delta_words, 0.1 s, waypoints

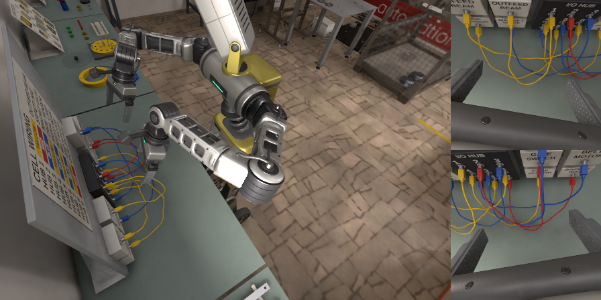R -345 611 612, -31 91 -29, -69 0 72, 110. L -203 611 386, -40 91 -14, -33 0 94, 110. Base. Camera 1743, 7 80 60, 100 -8 0

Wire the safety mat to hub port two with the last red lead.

done
